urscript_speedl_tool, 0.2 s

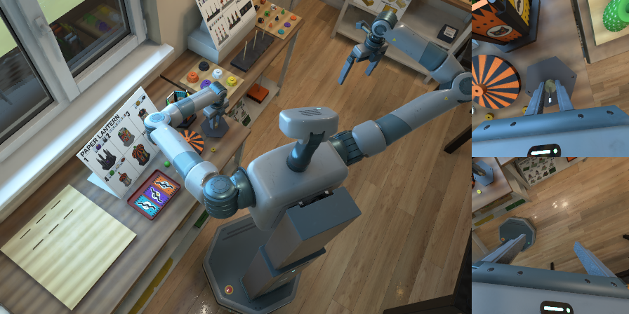R 583 1015 984, 0 100 0, 91 0 42, 128. L 27 1443 1006, 0 100 1, 70 -1 72, 27. Base. Camera 1490, 8 87 49, 100 -9 0

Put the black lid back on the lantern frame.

speedl(in_tool([0.000, 0.000, 0.000, 0.00, 0.00, 0.00]), a=5) # right
rq_move(0) # right
speedl(in_tool([-0.009, 0.005, -0.234, 0.00, 0.00, 0.00]), a=5) # left
rq_move(255) # left
set_base([0.000, 0.000, 0.00])
